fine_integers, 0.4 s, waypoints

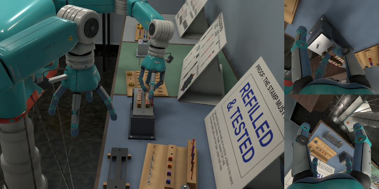R 340 -319 252, 0 0 -100, 0 100 0, 126, tips 0 -73 123, 72 0 123, 0 72 123, -72 0 123. L 474 90 109, -12 -17 -98, 98 11 -14, 7, tips 0 10 123, 79 0 121, 0 -10 123, -76 0 122. Base. Camera 516 -965 678, -5 87 -49, 100 9 5
33990,-31923,25155,13,-31398,-6,12610,0,-7256,12322,7236,0,12328,0,7239,12327,-7237,0,12328,47386,8953,10913,20607,23219,-3299,697,0,991,12317,7879,0,12070,0,-1046,12312,-7585,0,12184,0,0,0

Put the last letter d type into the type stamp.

34028,-31913,25145,12,-31402,-4,12610,0,-7253,12323,7235,0,12329,0,7235,12329,-7235,0,12329,47029,8750,10567,20328,22888,-2304,0,0,78,11726,7847,0,12087,0,292,11593,-7565,0,12194,9,3,-2
